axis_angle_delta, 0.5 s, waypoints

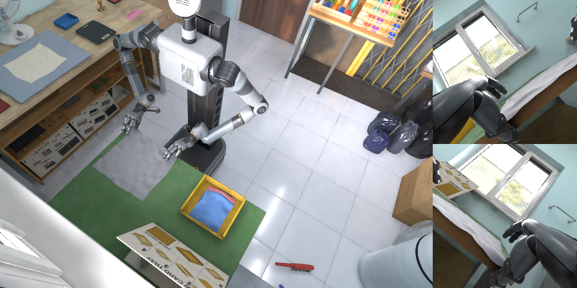R 385 -168 11, 74 10 -67, 66 10 75, 79, tips 17 -1 123, 28 94 125, 6 94 125, -13 40 67. L 383 121 11, 74 -10 -66, -66 8 -75, 81, tips 17 3 124, 28 -94 125, 6 -95 125, -13 -41 67. Base. Camera 894 627 1274, -48 -24 -84, -55 83 8

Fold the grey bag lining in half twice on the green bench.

right position: -1.4 -0.3 0.2; gripper: 6.0; thumb: 0.0 0.0 0.0; index: -0.2 -2.1 0.0; middle: 0.0 -2.1 0.0; ring: 0.0 0.0 0.0
left position: -1.4 0.2 0.2; gripper: 6.5; thumb: 0.0 0.1 0.0; index: -0.2 1.8 0.0; middle: 0.0 2.1 0.0; ring: 0.0 0.0 -0.1
base: 0.0 0.0 0.0
